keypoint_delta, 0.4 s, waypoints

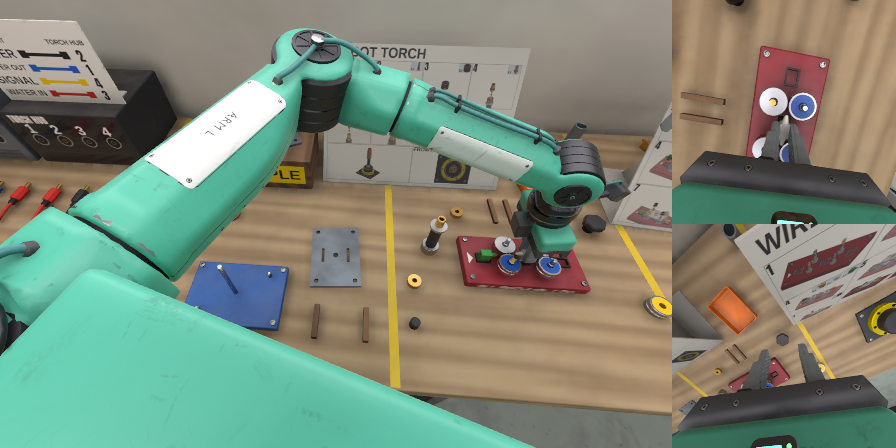R 597 322 443, 0 100 0, 89 0 -45, 42. L 364 501 304, 22 98 -1, -7 1 -100, 13. Base. Head 21 53. Camera 555, 0 80 60, 100 0 0

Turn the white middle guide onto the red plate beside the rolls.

R500500500500500500500500500 L499502500502501513500501487 B500500500
